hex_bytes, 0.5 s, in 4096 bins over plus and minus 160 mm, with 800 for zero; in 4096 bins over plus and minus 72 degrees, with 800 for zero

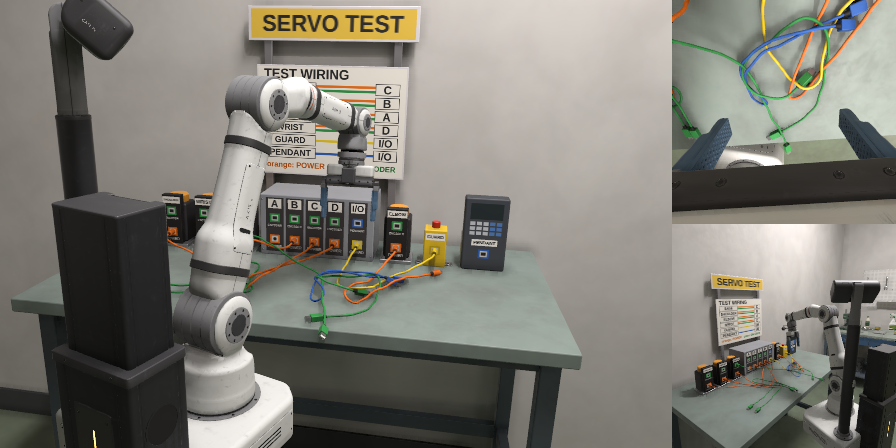R 37 355 1351, -4 98 -17, 98 1 -18, 110. Base. Camera 557, 1 27 96, 100 -2 0

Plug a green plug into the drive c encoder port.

7DC9288FE7FB7E5803000800800800
